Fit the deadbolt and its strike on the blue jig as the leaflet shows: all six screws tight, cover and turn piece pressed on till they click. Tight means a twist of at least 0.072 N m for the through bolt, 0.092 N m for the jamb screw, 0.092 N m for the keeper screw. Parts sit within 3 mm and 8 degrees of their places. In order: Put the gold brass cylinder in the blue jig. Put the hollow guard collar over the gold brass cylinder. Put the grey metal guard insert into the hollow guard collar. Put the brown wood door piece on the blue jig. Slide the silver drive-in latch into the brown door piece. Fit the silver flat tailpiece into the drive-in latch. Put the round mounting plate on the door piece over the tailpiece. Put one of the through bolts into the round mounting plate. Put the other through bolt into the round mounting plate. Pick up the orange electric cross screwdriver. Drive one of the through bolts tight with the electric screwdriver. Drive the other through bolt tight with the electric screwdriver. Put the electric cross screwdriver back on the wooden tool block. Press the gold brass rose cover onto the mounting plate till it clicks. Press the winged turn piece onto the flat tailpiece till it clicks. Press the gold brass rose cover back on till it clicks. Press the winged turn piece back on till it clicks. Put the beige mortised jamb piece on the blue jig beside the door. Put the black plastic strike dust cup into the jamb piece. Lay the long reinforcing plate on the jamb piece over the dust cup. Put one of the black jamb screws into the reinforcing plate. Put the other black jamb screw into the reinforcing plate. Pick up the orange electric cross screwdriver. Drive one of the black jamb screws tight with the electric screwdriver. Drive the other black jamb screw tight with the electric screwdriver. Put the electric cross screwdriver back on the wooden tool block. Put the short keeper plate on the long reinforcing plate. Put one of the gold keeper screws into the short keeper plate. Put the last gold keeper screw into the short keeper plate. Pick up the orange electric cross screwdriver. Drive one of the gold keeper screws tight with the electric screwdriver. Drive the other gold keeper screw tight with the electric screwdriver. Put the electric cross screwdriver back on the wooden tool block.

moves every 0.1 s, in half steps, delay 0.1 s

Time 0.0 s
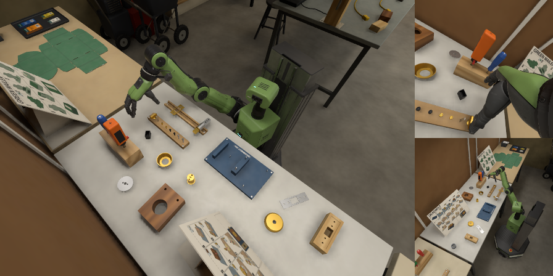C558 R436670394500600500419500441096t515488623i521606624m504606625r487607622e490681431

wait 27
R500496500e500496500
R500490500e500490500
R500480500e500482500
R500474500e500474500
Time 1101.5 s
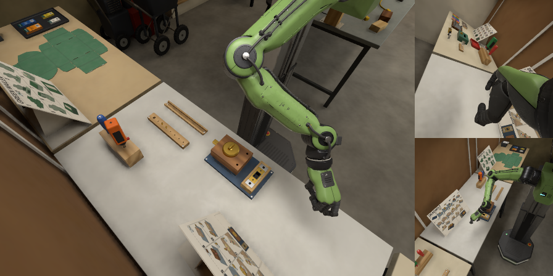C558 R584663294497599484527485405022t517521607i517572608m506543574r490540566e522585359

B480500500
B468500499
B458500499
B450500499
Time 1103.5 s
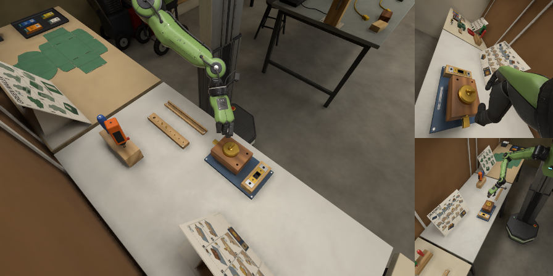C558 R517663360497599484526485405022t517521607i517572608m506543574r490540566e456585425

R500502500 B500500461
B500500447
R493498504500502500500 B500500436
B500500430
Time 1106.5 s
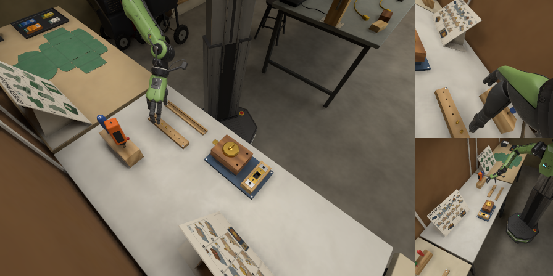C558 R455664384490599487481485403092t515493624i524599626m506601625r490540566e429585470

R495510504501516496500t500510500i500490500m500488500
R494514506501518496500t500512500i500489500m500488500
R494516506501520497500t500512500i500488500m500488500
R494516506501522497500t500511500i500489500m500488500
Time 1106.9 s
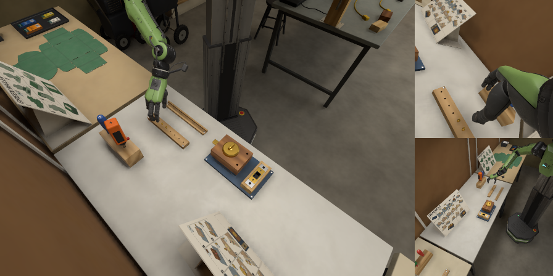C558 R454666385491599489470486406058t515509625i523583626m506583625r490540566e432590472

R496516508501522496500t500510500i500488500m500488500
R497518509503520495500t500509500i500488500m500488500
R499518509503520495500t500510500i500488500m500488500
R501518510503522495500t500510500i500494500m500494500
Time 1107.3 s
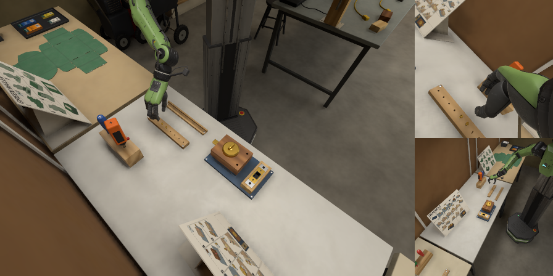C558 R453669386492599491457489411034t515520625i523570626m506569626r490540566e435595473

R505518509503522495500t500502499m500499499
R507518508503520495500t500505499i500495499m500496499r500500499
R507516508503518495500t500504500i500498500m500498500r500500501
R505512509503514497500t500504500i500498500m500498500r500500499
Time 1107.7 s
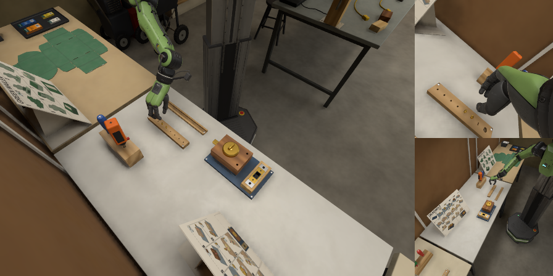C558 R454673388495600494443492418020t515528624i523563626m506563625r490540566e439601474

R504510507501510497500t499500500i500501500m500501500r500500501
Rt500501500
Rt500501500
hold
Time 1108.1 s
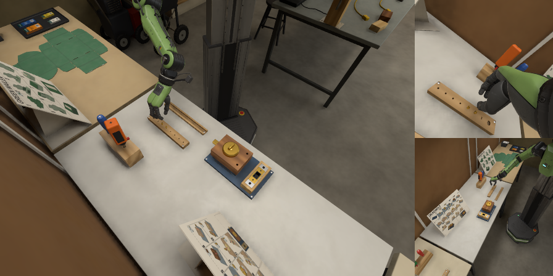C558 R454675390497600496437495423015t515531624i523561625m506561625r490540566e442604475

hold
R501500502500500500500
hold
R500508500e500508500
R502522499e502524499
R502540499e502540499
R500550500e503550501
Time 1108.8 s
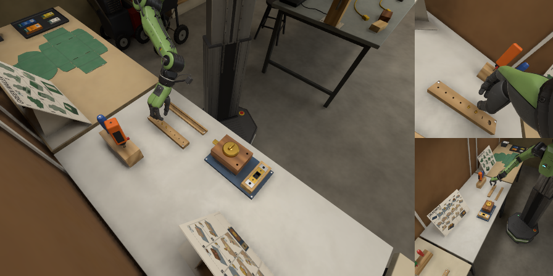C558 R455679390497600496437495423014t515532624i523561625m506562625r490540566e442608475

R500554500e504552501
R503548501e502548499
R503536501e496540499
R500518500
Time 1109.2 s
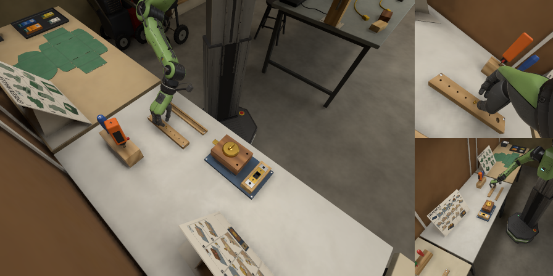C558 R455689390497600496437495423014t515532624i523561625m506562625r490540566e442618475

hold
hold
hold
hold
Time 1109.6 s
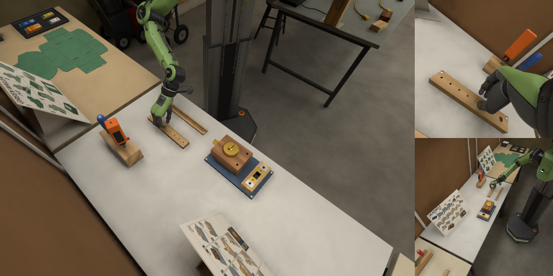C558 R454690390497600496437495423014t515532624i523561625m506562625r490540566e442619475

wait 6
R502502499500498500500
R502506499500496500500
R504506499500494500500
R503506497500492500500
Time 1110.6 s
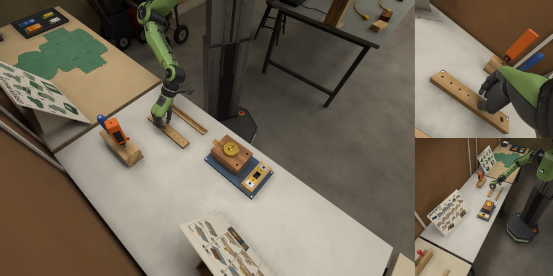C558 R455691389497600496438495421014t515532624i523561625m506562625r490540566e442619475

R501508497500490500500
R500510500500488500500
R501512502500490500500
R500510500500490500500
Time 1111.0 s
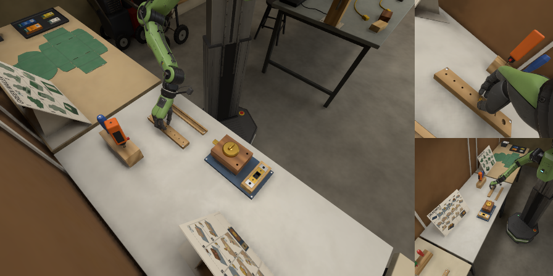C558 R455693389497600496445495417014t515532624i523561625m506562625r490540566e442619476

R502506499
R500502500
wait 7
R500502500500498500500
R500504500
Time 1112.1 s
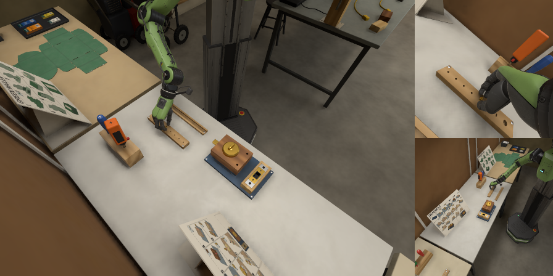C558 R455694389497600495447495415014t515532624i523561625m506562625r490540566e442619476

R501506502500498500500
R500504500500498500500
R500502500500498500500
R500502500
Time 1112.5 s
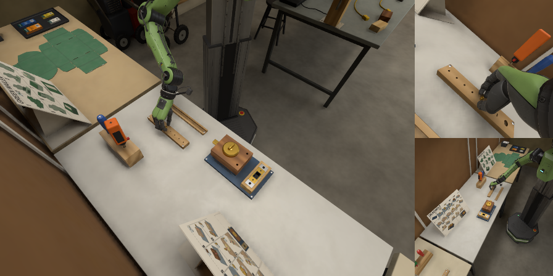C558 R455695389498600495449495414014t515532624i523561625m506562625r490540566e442619476

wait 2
Rt500503500i500495500m500496500
hold
Rt500503500i500495500m500496500
Rt500504500i500495500m500495500
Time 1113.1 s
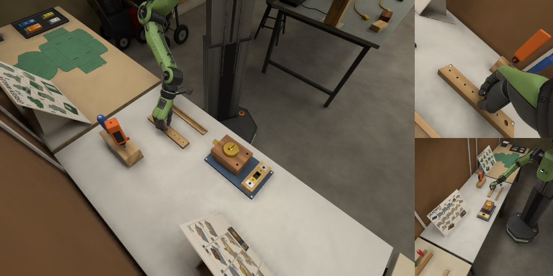C558 R455695390498600495449495414008t515534624i524557625m506558625r490540566e442619476

Rt500504500i500495500
Rt500505500i500495500m500495500
Rt500505500m500501500
Rt500506500
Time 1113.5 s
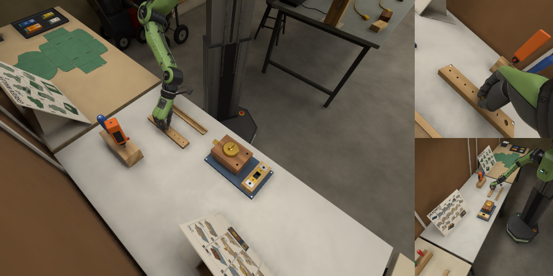C558 R455695389498600495449495414002t515537625i524553626m506555626r490540566e442619476

Rt500504499m500498499
Rt501505498i499497499m500495499r500500498
Rt501504498r500500497
Rt501505499i499495499m500495499
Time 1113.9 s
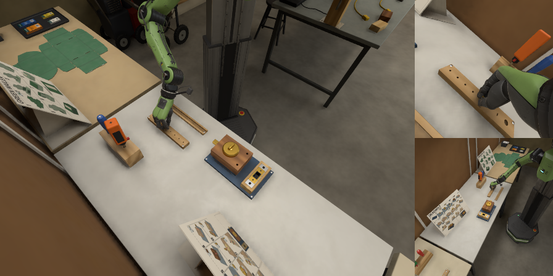C558 R455695390498600495449495414000t515538625i524552626m506555626r490540565e442619476

Rm500496499r500500497
hold
hold
Ri500499500m500496498
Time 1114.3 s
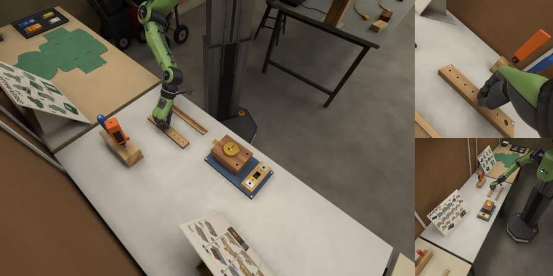C558 R455695390498600495449495414000t515539625i524550625m507555627r490540562e442619476

hold
hold
R497498497500502500500
R497494499500504500500
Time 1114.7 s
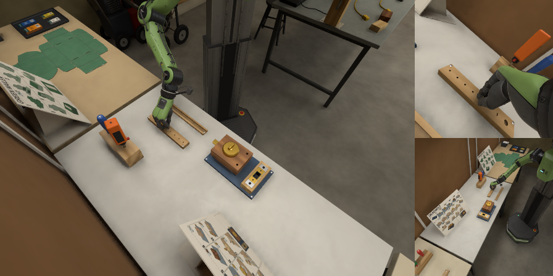C558 R455695390498600495449495414000t515539625i524549625m507554626r490540562e442619476

R497490499500506500500
R500486500500508500500
R500486500500510500500
R500486500500512500500
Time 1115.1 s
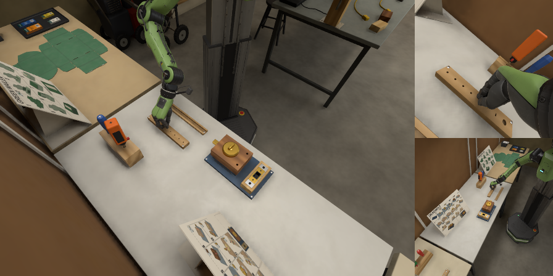C558 R455693389497600495446495416000t515539625i524549625m507554626r490540562e442619476

R499488498500512500500t499504498m499496498
R501488497500510500500
R502492499500506500500
Rt500504499i499499500
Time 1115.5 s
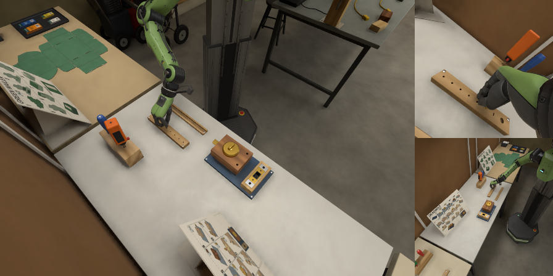C558 R455691389497600495439495421000t515539624i524549625m506554626r490540562e442619475

hold
hold
hold
hold
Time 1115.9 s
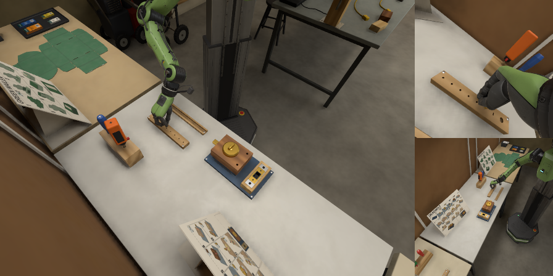C558 R455690389497600495438495422000t515540624i524549625m506554626r490540562e442619475

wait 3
R505496494500502500500
R513490488500504500500
R522480478500506500500
R532472469500506500500
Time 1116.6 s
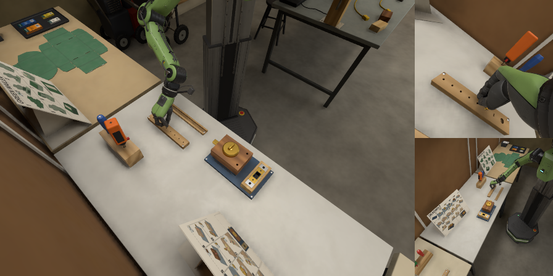C558 R457689388497600496437495423000t515540624i524549625m506554626r490540562e444621473

R540466460
R546464454
R549462449502496499500
R550464446502490499500
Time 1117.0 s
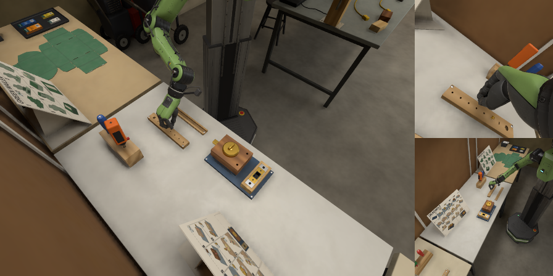C558 R464683380497600496435495424000t515540624i524549625m506554626r490540562e449626468

R550466446500486500500
R550470446500484500500
R551472444500484500500
R553476441500482500500
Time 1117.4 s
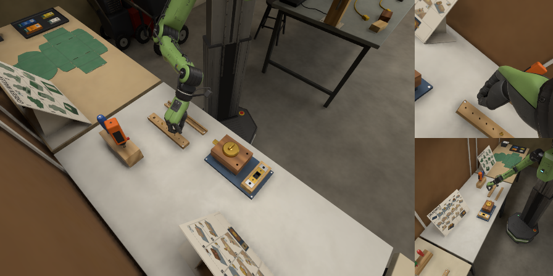C558 R474676369497600496442495419000t515540624i524549625m506554626r490540562e459631459

R553478441500482500500
R553478441500480500500
R555480443500480500500
R558484444499480498500
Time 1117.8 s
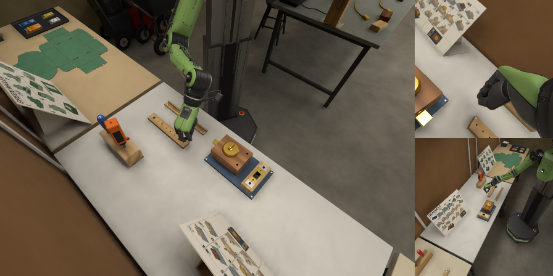C558 R487671356498600497455496411000t515540624i524549625m506554626r490540562e473635447

R560488443499480498500
R560490443500478500500
R562492443500478500500
R562494443500478500500
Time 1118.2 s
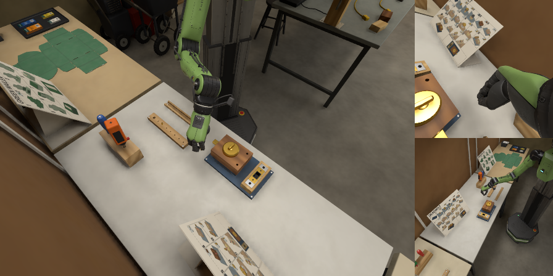C558 R499668344500600497469497405000t515540624i524549625m506554626r490540562e485634437

R564498444499478498500
R567500445499478498500
R570504449499478498500
R571506452499478498500
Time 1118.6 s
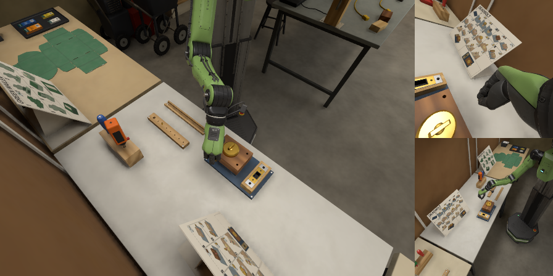C558 R511668334501600498483498401000t515540624i524549625m506554626r490540562e494632429

R571512459500478500500
R570516463500478500500
R571522471498480501500
R571528480497480499500
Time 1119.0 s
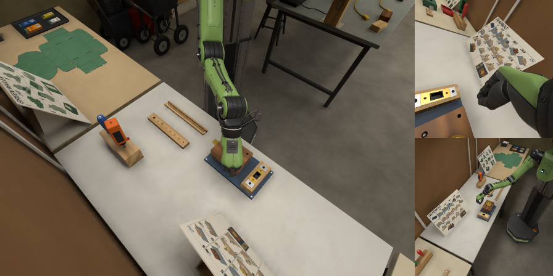C558 R527671324501600498501498400000t515540624i524549625m506554626r490540562e508625419

R566534490498482501500
R556534499500484500500
R544532507500488500500
R535528510500490500500
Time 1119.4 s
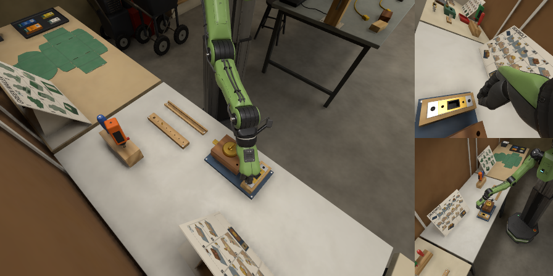C558 R540678322501600498513498401000t515540624i524549625m506554626r490540562e515622417

R522524510500494500500
R513518507499496498500
R508516506
R504514505500498500500
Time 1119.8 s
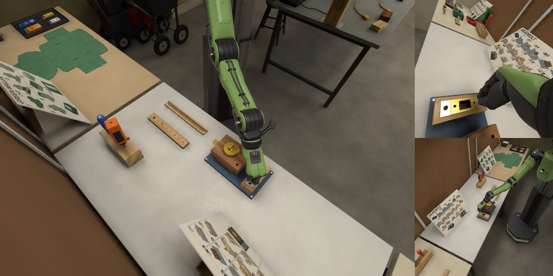C558 R544682324502600498517498402000t515540624i524549625m506554626r490540562e517622417

R501508504
hold
hold
hold
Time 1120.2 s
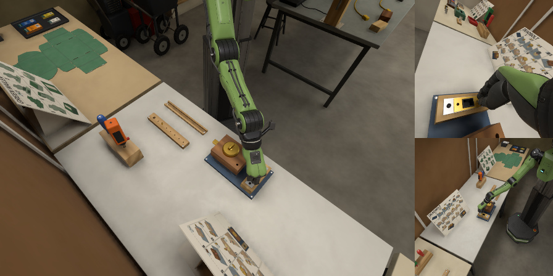C558 R545684324502600498518498402000t515540624i524549625m506554626r490540562e517622418

hold
hold
R500498500
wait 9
R500500500
R499502498
R499504498
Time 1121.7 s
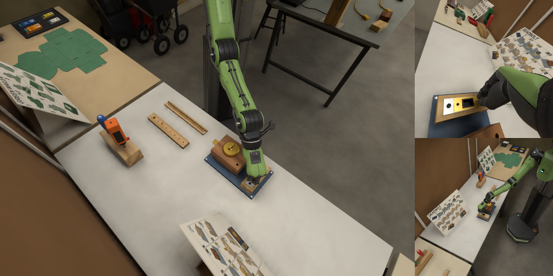C558 R544684324502600498518498402000t515540624i524549625m506554626r490540562e517622417

R500504500
R501506502
R501506502
R501504502
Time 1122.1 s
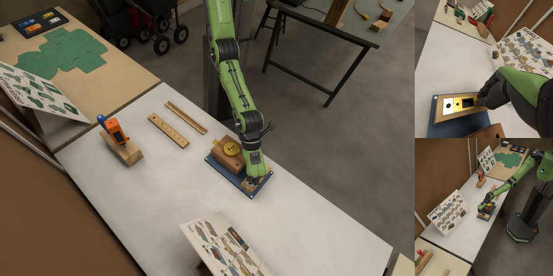C558 R544685324502600498518498402000t515540624i524549625m506554626r490540562e517622417

R500504500
hold
hold
hold
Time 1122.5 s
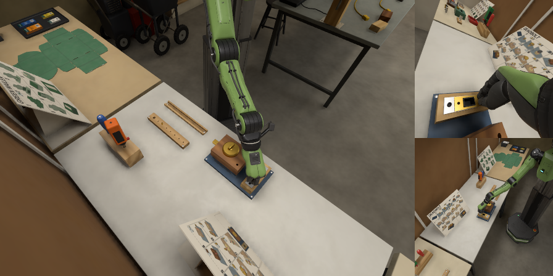C558 R544686324502600498518498402000t515540624i524549625m506554626r490540562e517622417

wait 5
R500502500
hold
R500504500
R501504502
R501504502
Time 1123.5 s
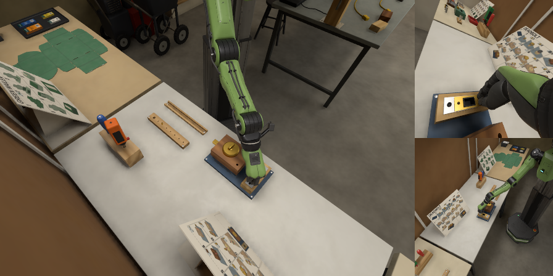C558 R544686324502600498518498402000t515540624i524549625m506554626r490540562e518621417

hold
R500504500
R500504500
hold
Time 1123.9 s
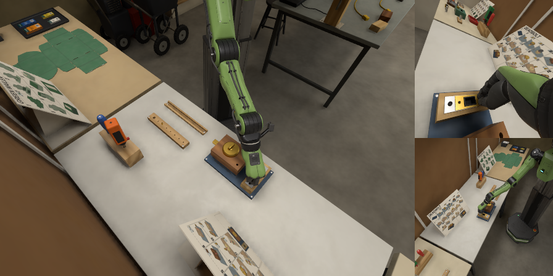C558 R544687324502600498518498402000t515540624i524549625m506554626r490540562e518621417

hold
hold
hold
hold
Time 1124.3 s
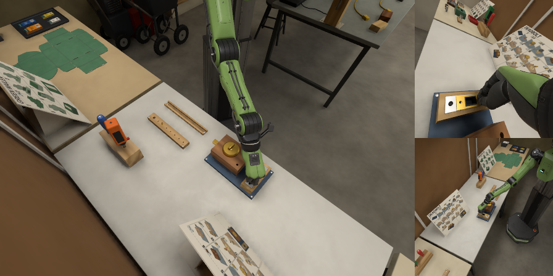C558 R544687324502600498518498402000t515541624i523549625m506551625r490540562e518621417

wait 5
Rr500501500
Rt500501500i500501500m500501500
Rt500497500i501507501m500505500r500500503
Rt500494500i501510501m500507500r500499504
Rt500494500i501508500m501507501
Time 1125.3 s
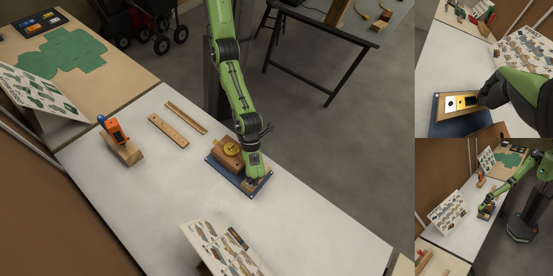C558 R544687324502600498518498402000t515540624i523550625m506553624r490541562e518621417

Ri500507499m501505501
Ri500502500m500502501
hold
Rm500499500
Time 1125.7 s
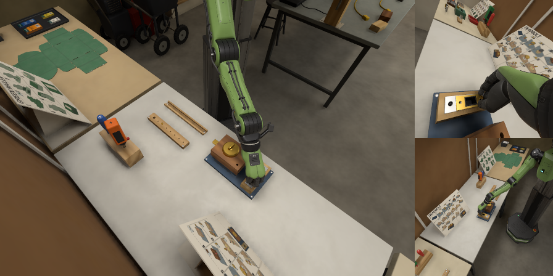C558 R544687324502600498518498402010t515535624i524559626m506560626r490540566e518621417

hold
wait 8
R500494500t500498500i500502500m500503500
R501486497
R499482498m500502500
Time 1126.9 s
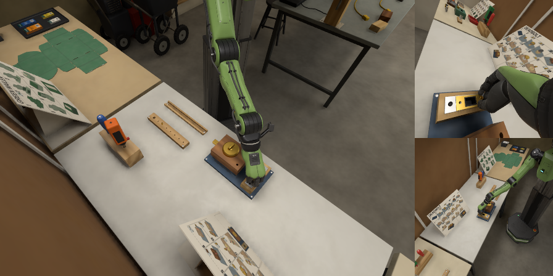C558 R544686324502600498518498402012t515533624i524560626m507561625r490540566e518621417

R497480497
R492476496500502500500
R485470492500506500500
R472466492500508500500
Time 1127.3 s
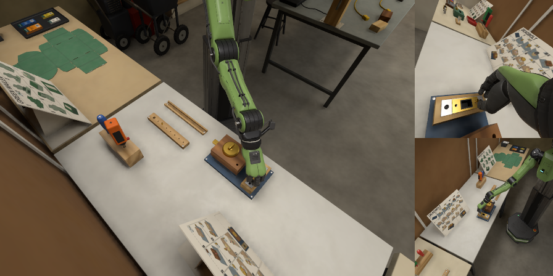C558 R543682323502600498517497401013t515533624i524561626m507561625r490540566e517622417

R458462494500512500500
R440462502500516500500
R425466509500520500500
R416476520500522500500
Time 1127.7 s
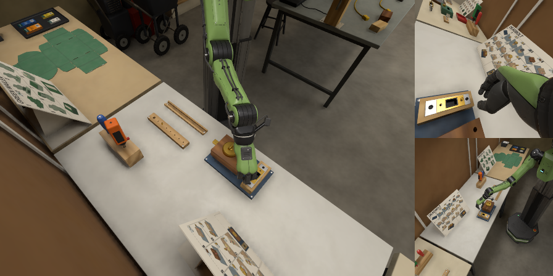C558 R533674323501600497507497400013t515533624i524561626m507561625r490540566e512624418

R415482529500524500500
R416486539500524500500
R418490545498524501500
R420494553499524503500
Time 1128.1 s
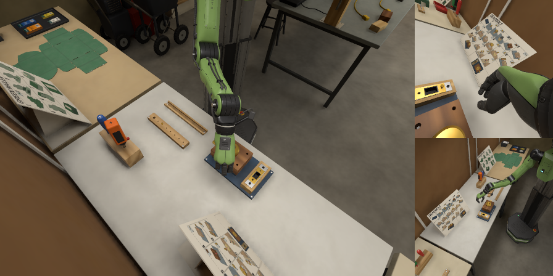C558 R514670331501600496488496401013t515533624i524561626m507561625r490540566e497631427

R423498556501524502500
R428500558501522502500
R431502562501522502500
R435506565500524500500
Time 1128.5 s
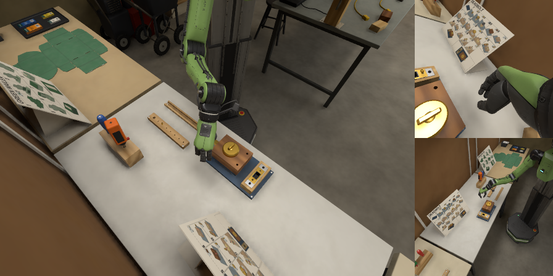C558 R498670343499600496472496404013t515533624i524561626m507561625r490540566e483635438

R435508567500524500500
R435510567500524500500
R437512566500524500500
R437514566500524500500
